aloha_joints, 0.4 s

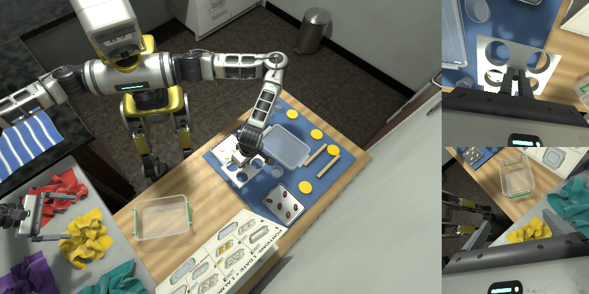R joints 100 55 -99 75 -41 78 -76, 510 -226 199, -1 71 -71, 100 2 0, 110. L joints 118 76 -118 111 -84 87 65, 385 369 120, 0 0 -100, 54 -84 0, 13. Torso joints 396. Base. Camera 725 230 960, -45 6 -89, 15 99 -1
[2.055, 1.333, -2.056, 1.932, -1.473, 1.517, 1.138, 0.11, 1.746, 0.953, -1.720, 1.310, -0.717, 1.354, -1.319, 1.00, 0.396, 0.000, 0.000, 0.000]

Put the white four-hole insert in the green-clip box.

[2.054, 1.084, -2.011, 1.891, -1.366, 1.495, 1.184, 0.07, 1.748, 0.953, -1.720, 1.309, -0.716, 1.356, -1.318, 1.00, 0.395, 0.000, 0.000, 0.000]
